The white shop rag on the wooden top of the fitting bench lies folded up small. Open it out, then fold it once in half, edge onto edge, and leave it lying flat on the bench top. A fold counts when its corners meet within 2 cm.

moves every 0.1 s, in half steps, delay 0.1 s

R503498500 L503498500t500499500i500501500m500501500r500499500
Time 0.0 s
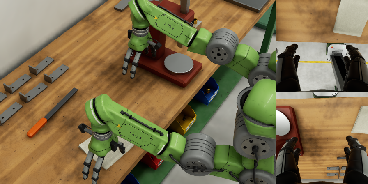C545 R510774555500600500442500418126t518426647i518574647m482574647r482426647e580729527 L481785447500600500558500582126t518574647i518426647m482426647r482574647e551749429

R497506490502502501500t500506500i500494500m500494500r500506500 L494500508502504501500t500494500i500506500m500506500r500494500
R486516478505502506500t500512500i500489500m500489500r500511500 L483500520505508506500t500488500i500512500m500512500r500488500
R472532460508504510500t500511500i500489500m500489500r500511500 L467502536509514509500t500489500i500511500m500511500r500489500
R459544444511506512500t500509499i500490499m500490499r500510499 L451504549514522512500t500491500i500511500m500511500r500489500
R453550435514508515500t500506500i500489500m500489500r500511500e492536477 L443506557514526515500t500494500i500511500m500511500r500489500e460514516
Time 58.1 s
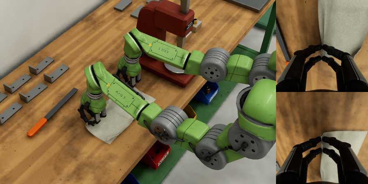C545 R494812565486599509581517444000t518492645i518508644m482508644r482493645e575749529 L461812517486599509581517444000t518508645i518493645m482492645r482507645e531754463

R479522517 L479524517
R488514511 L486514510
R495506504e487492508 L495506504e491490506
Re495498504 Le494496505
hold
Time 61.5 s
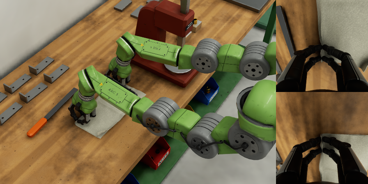C545 R485817572479597514580526446000t518492645i518508644m482508644r482493645e569743533 L452817524478597515579526445000t518508645i518493645m482491645r482507645e526750467

hold
hold
hold
hold
hold
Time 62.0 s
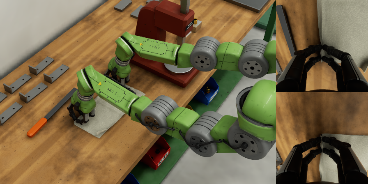C545 R484817572479597514580526446000t518492645i518508644m482508644r482493645e568742533 L451817524478596515579526445000t518508645i518493645m482491645r482507645e526749467

R506496499t500505498m500492497
R504494501t500502499i500496498m500496498r500504498 L503496500t500498499i500504498m500506497r500496498
R506492499t500495501i500504501m500504501r500496501 L503492500t500505501i500495501m500497500r500504501
R507490497t500491502i500510502m500509502r500490502 L504490498t500510502i500489502m500491501r500510502
R507488497t500490502i500511502m500510502r500489502 L505488496t500510501i500489502m500490501r500511502
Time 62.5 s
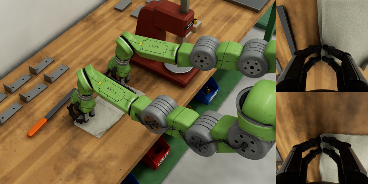C545 R484816572479597514580526446008t518487645i518511645m482511645r482489645e568742533 L451816525478597515579526445007t518512646i518489645m482489645r482511645e526749467

R508486496t500494501i500507501r500492501 L505486496m500493501r500508501
R509480494i500503501m500503501 L508482496t500502500
R511474495r500499500 L509476494r500501500
R512468494 L509468494
R517466490 L513466492t500498500i500502500m500502500r500498500
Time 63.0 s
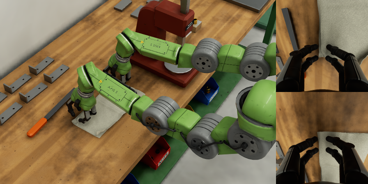C545 R485811572478597515580526446021t518482647i518518647m482518647r482482646e570744532 L452811524478596515579526445020t518518646i518482647m482482646r482518647e527750466

R531472477496500495500 L521470483495500494500t500497499i500505499m500504499r500495499
R547478465492500487500 L533478474492500487500t500498500i500502500m500501500r500498500
R556486459489500485500 L536486469490500483500t500498499i500503499m500503499r500497499
R557494457487500484500 L537494468488500482500t500495498i500507497m500507497r500493497e494490501
R558500455487500481500e513508492 L539498466487500481500t500500501i500499501m500499501r500501501e494490501
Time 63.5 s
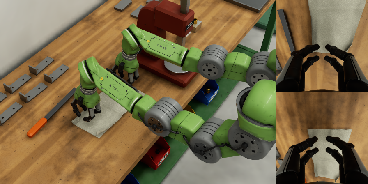C545 R495806564486599509581517444021t518481647i518518647m482518647r482482646e575749529 L459806518487599509581516444013t518515646i518486646m482485646r482514646e529749465

R557498457487500481500 L537498468487500481500
R549500466489500485500 L531500473489500485500m500496502r500504502
R534500475492500487500 L521498481492500490500t500501500i500498500
R520500485 L514498488
hold
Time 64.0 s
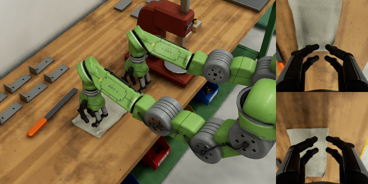C545 R507806555499600500582501443021t518481647i518518647m482518647r482482646e580751526 L466806511499600500582501443015t518516647i518484646m482484646r482515647e529747464

hold
hold
hold
hold
R502498501
hold
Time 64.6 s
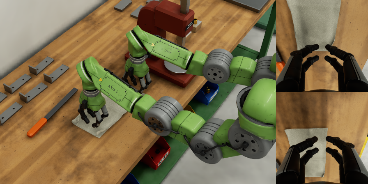C545 R507806555499600500582500443021t518481647i518518647m482518647r482482646e580751526 L467806511499600500582501443016t518516647i518484646m482484646r482516647e529747464

hold
hold
R489500509504500505500t500505500i500495500m500494500r500505500 L503504500
R472502522508500513500 L503510500498498499500
R456502535513500519500t500505500i500495500r500505500 L501516498
R443502546517500524500t500502499i500496499m500496498r500504499 L501520498
